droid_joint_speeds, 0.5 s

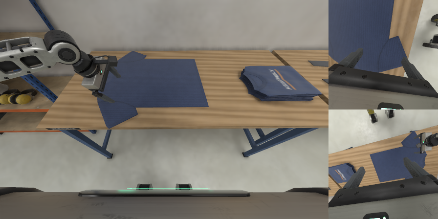R joints 137 12 -94 63 -50 115 -122, 400 -54 1344, 0 0 -100, 0 100 0, 110. L joints 85 60 -90 113 78 -68 -43, 466 212 980, 31 -19 -93, -94 10 -33, 110. Torso joints 451. Base. Head 0 54. Camera 113 0 1314, 58 0 -81, 0 -100 0

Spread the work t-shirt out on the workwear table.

[0.00, 0.00, 0.00, 0.00, 0.00, 0.00, 0.00, 0.00, 0.15, -0.08, -0.27, -0.09, 0.26, -0.40, 0.16, 0.00, 0.000, 0.000, 0.000, 0.000, 0.00, 0.00]
